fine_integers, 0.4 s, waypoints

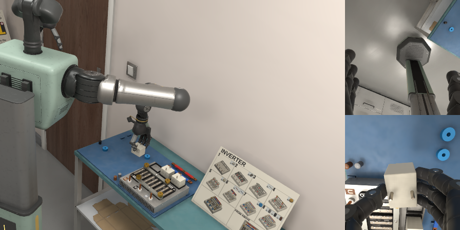R 414 -334 145, -1 0 -100, 95 -31 -1, 37, tips 0 -29 145, 23 26 146, 0 26 146, -23 26 146. L 438 209 547, 0 0 -100, 0 -100 0, 126, tips 0 76 145, 23 -74 147, 0 -74 147, -23 -74 147. Base. Camera -1084 -878 1239, 84 22 -49, 33 -93 14
41395,-33357,14494,-25377,-18427,65,3662,0,-2852,14462,2303,2575,14634,0,2580,14621,-2303,2588,14625,43760,20921,54689,31415,12,-34,12610,0,7575,14486,2303,-7408,14653,0,-7408,14653,-2303,-7408,14653,0,0,0

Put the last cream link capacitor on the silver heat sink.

40978,-43430,14908,-26514,-16861,132,2156,0,-1019,13941,2303,1550,14355,0,1609,14355,-2303,1564,14346,43770,20891,54694,31424,13,-30,12610,0,7575,14486,2303,-7408,14653,0,-7408,14653,-2303,-7408,14653,-6,-5,-3
